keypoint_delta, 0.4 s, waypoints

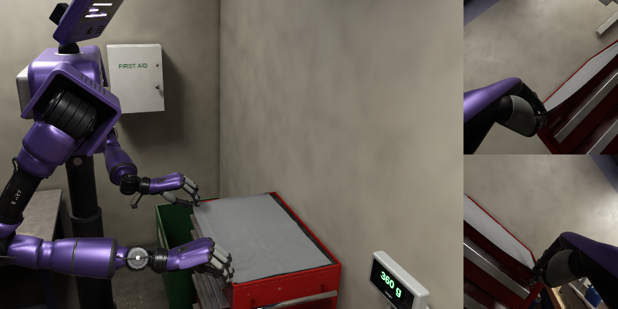R -14 962 1228, 68 73 7, 70 -68 22, 0, tips 26 73 219, 38 93 221, 7 90 220, -22 88 213, -49 91 191. L -183 962 1770, 66 74 16, -74 67 -3, 0, tips 27 -78 214, 37 -101 219, 7 -94 217, -22 -95 213, -48 -98 191. Camera 1049, 1 36 93, 100 -1 0

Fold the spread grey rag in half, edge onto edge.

R500491502500501499500501499t504537485i497477491m501490495r500500500l500500500 L499492503t503481492i499517494m501503498r500500500l500499500
